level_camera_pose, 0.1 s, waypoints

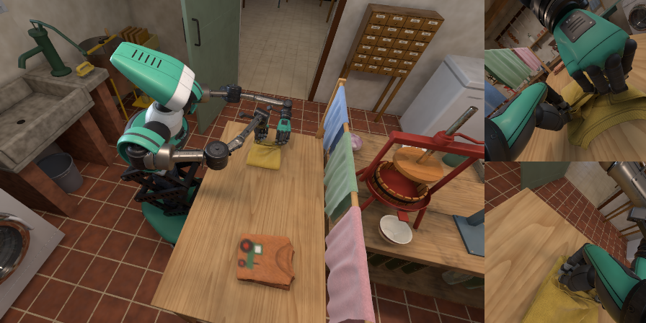R 124 890 922, -5 97 -25, 21 26 94, 0, tips 13 38 125, 21 49 125, 3 50 125, -12 47 122, -27 49 109. L 242 890 897, -9 91 -41, 20 42 89, 0, tips 15 -38 125, 21 -51 126, 4 -51 126, -12 -47 122, -28 -49 109. Base. Camera 1732, 4 76 64, 100 -5 0
R531723480495597475521526594000t500500500i500500500m500500500r500500500l500500500 L561722474491591459520542589000t500500500i500500500m500500500r500500500l500500500 B500500500

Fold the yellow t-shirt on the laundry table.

R532724483t505533484i497481491m502491495 L561723477491591459520542589000t504468484i498520491m501509495r500499500 B501500500
